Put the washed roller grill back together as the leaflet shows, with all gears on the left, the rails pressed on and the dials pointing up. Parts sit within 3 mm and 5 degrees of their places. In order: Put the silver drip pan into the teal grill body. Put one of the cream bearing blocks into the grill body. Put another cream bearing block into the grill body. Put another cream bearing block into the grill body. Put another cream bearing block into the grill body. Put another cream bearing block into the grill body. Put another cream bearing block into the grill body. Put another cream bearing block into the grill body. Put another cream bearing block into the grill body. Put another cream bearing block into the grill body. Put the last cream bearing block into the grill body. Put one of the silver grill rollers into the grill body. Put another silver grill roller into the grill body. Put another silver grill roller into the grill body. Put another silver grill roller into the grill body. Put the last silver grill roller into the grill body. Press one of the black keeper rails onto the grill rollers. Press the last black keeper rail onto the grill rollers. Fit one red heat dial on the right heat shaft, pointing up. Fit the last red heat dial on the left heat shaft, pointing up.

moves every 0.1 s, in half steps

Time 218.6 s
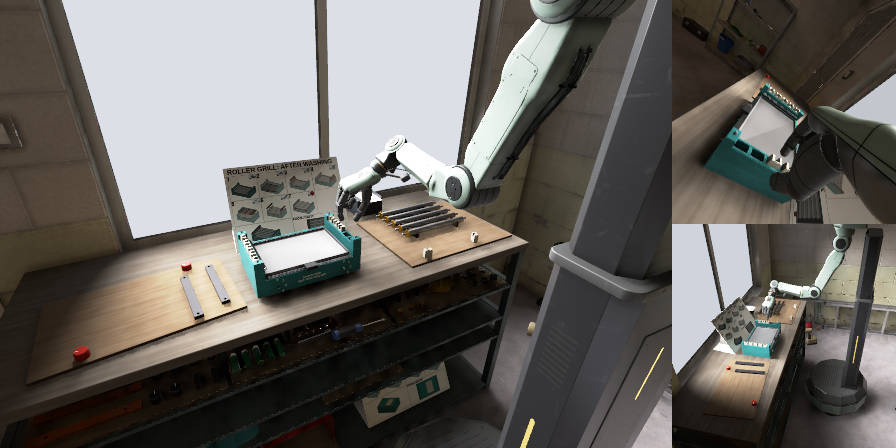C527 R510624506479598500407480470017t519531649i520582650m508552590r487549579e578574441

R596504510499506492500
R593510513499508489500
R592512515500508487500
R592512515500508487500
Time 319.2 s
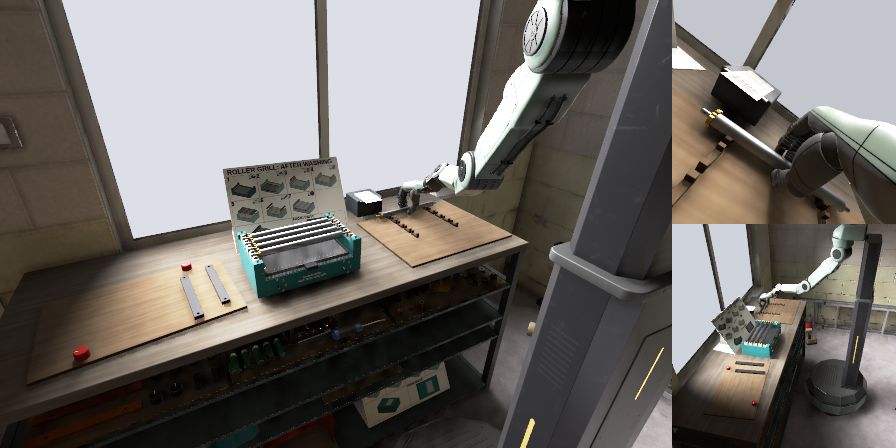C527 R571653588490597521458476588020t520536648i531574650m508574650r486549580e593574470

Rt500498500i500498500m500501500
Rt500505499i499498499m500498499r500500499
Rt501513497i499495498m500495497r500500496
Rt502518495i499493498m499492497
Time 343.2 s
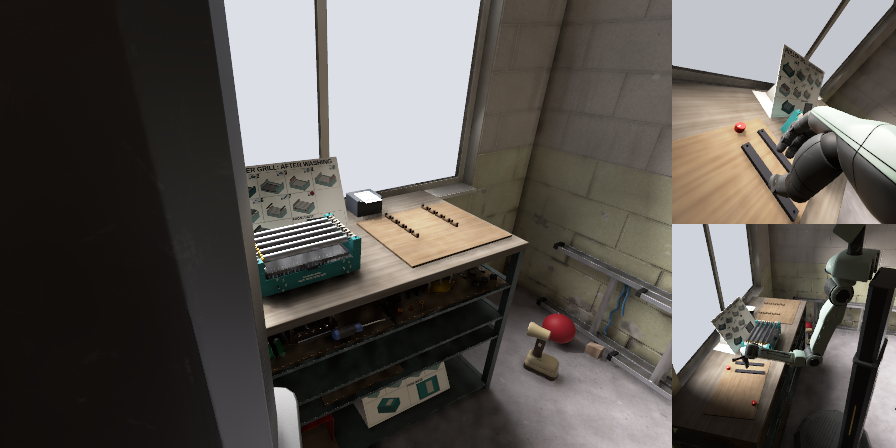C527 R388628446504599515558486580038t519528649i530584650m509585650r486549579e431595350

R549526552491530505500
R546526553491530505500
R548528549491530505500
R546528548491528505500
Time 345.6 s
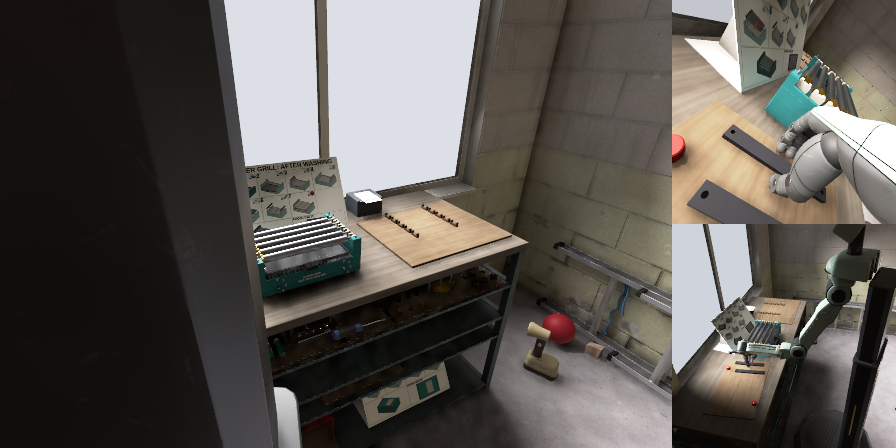C527 R410655465500600500587501549038t519528649i530584650m509585650r486549579e428588370

R500508500
R502508501i501501500
hold
hold
R500508500t501500500m499500500
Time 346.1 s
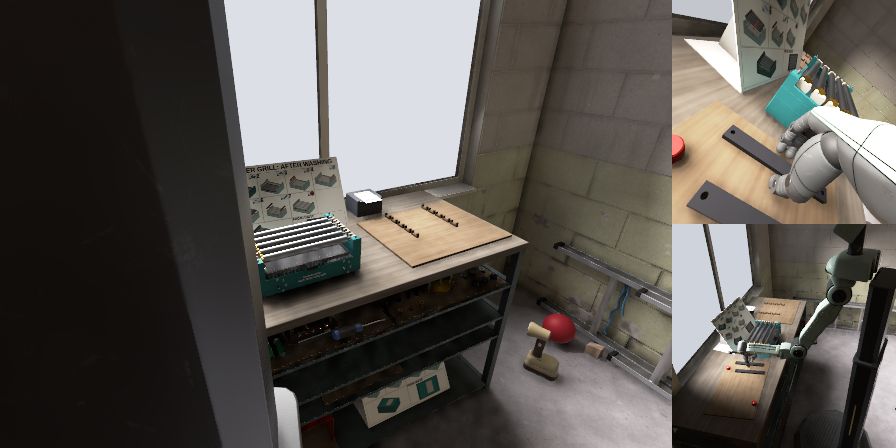C527 R411655465499600500587501549038t519527648i531584650m508585650r486549579e428588370

Ri500502500
Rt501502500i500498500m500498500
R500510500t501501500i500499500m500499500
Rt501507499i500497499m500497499r500500499
Rt502514497i499493498m500494498r500500496
Rt502519496i499491498m500492498
R503510499r500500496
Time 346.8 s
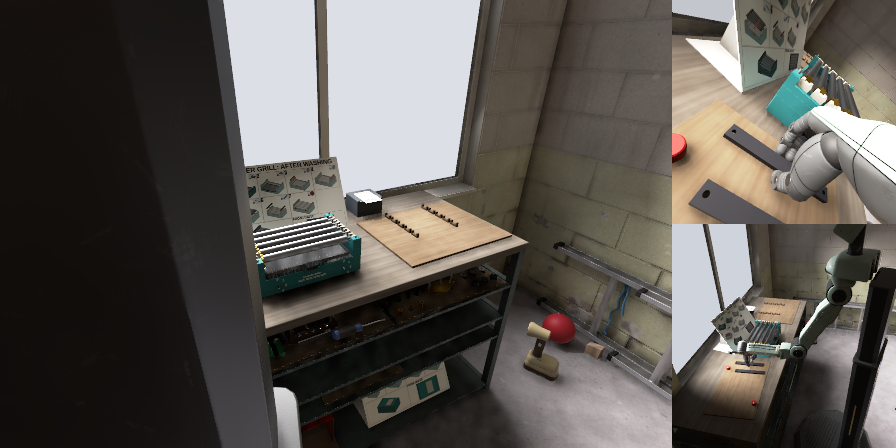C527 R410655465499600500587501549021t520537646i530577648m508578648r486549576e428588370

R503508499t501510498i500495500m500496499r500500497
Rt501509498m500496499r500500497
Rt501507499i500496500r500501497
Rt500507499r500501497
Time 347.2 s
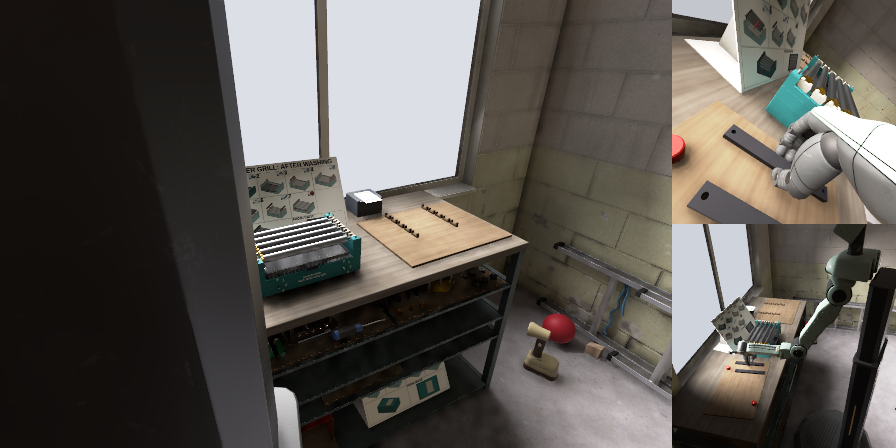C527 R410655465499600500587500549020t520538647i530576649m508577648r486549572e428588370

Rt500509498i500496499r500501497
Rr500501497
Rt501511498i499494499m500495499
Rr500501498
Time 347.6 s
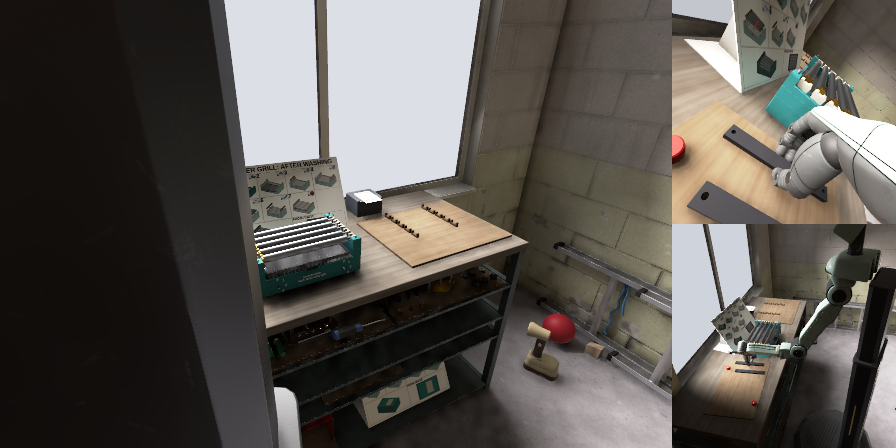C527 R410655465499600500587501549019t520538647i530576649m508577649r486551568e428588370

hold
hold
R501508498
R501504498
R501500498
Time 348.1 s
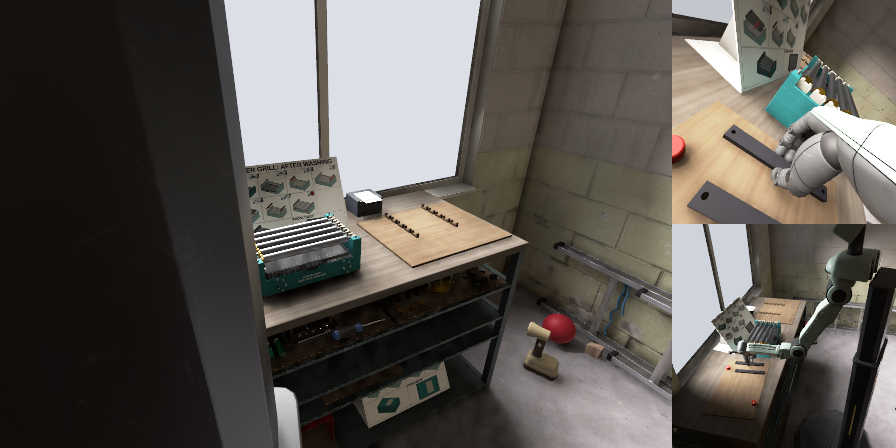C527 R410655465499600500587501549019t520538648i530576650m508577649r486551567e428588370

R501494498
R501490498t501512496i499492498m499493498
R500488500
R500488500
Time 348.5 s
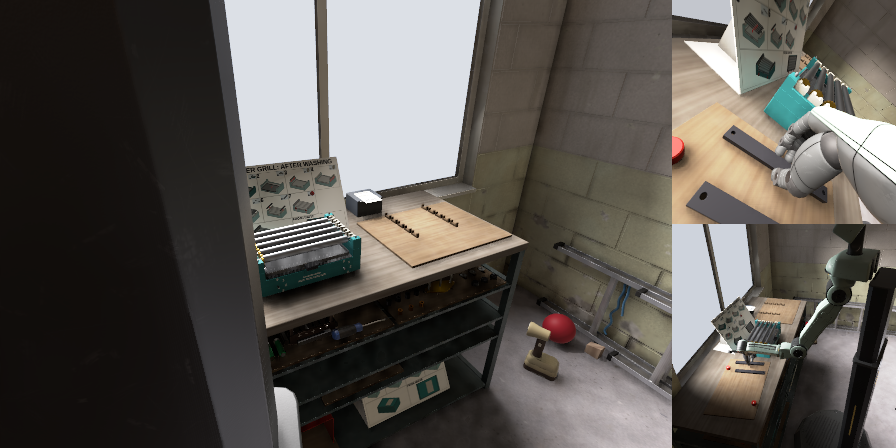C527 R411653465499600500587501549019t520537648i530575650m508576649r486551567e428588370

R499488502
R499492502
R499494502
hold
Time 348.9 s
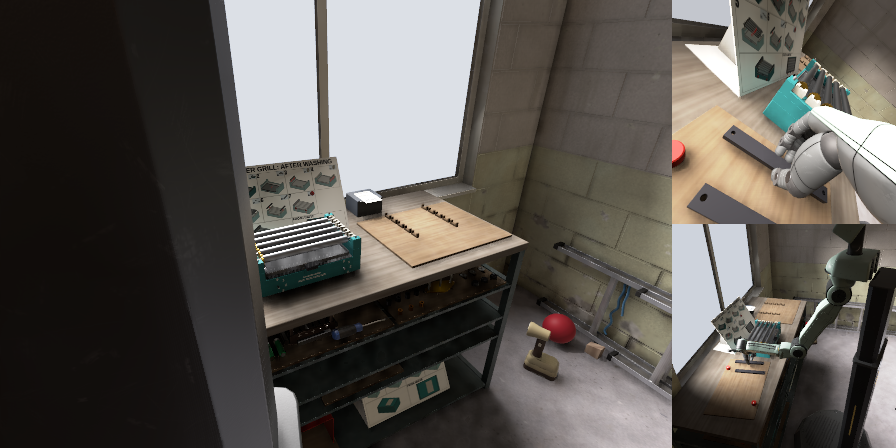C527 R410651465499600500587501549019t520537648i530575650m508576649r486551567e428588370

hold
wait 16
R502486501
R505472503500502500500
R508454502
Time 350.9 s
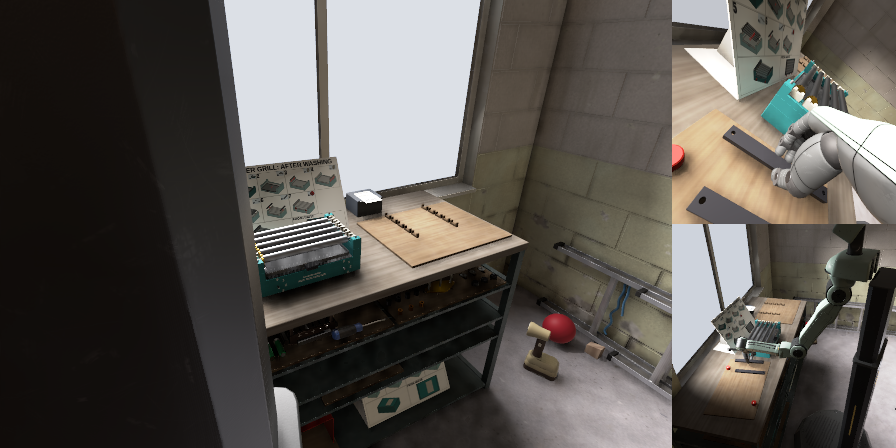C527 R411648466499600500587501549019t520537648i530575650m508576649r486551567e428588370

R508442502500502500500
R510440502
R512440503499502502500
R513438501
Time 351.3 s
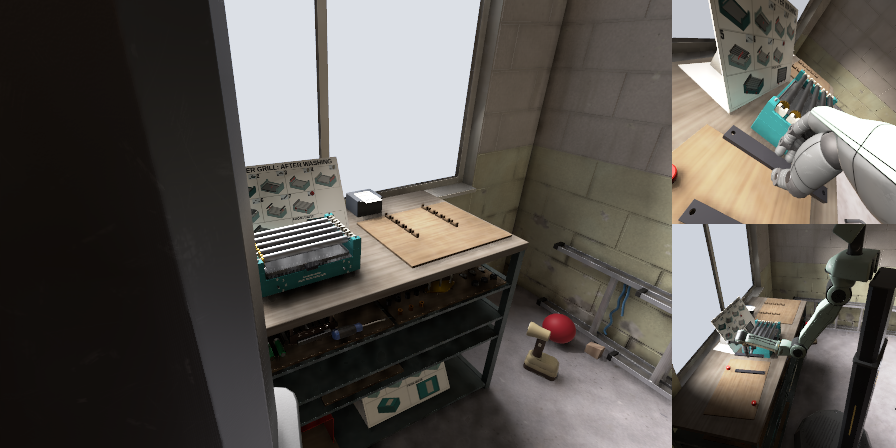C527 R413635466498600500588501548019t520537648i530575650m508576649r486551567e429588371

R513438501500502500500
R520442505500504500500
R529450509
R537464511499504502500
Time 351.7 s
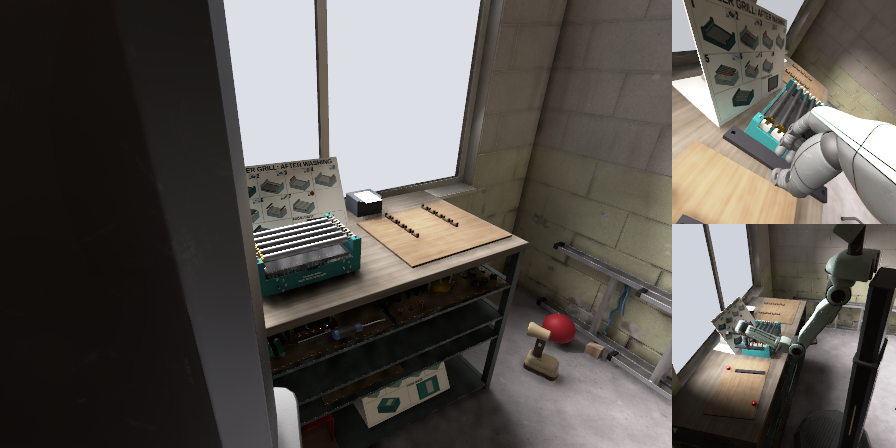C527 R418622467498600501589502546019t520537648i530575650m508576649r486551567e430587373

R543480512
R547490513500504500500
R549498514500504500500
R550500515
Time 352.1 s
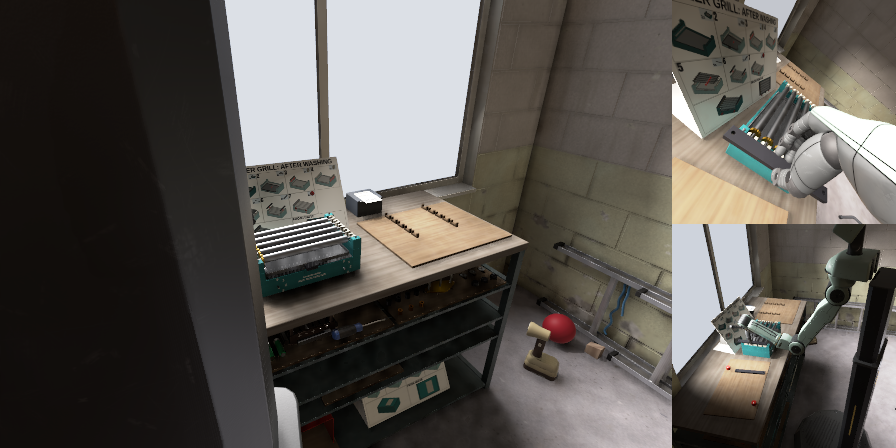C527 R428619470497600500590503543019t520537648i530575650m508576649r486551567e433587375

R547502513500502500500
R533502509t500514496
R517502506
R509502504
